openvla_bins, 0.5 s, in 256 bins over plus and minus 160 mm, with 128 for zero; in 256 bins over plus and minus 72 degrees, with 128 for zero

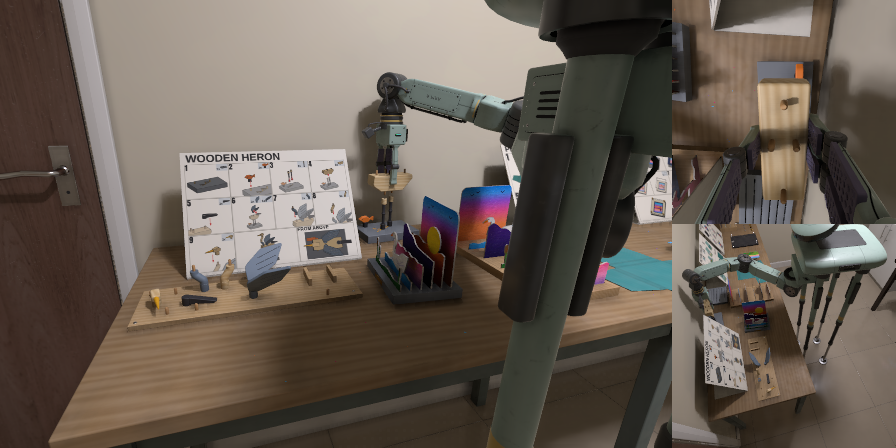R 153 -138 1024, -1 95 30, -34 -29 90, 43. Base. Camera 364, 1 -95 -31

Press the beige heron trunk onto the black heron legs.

128 133 131 128 128 128 71 128 128 128
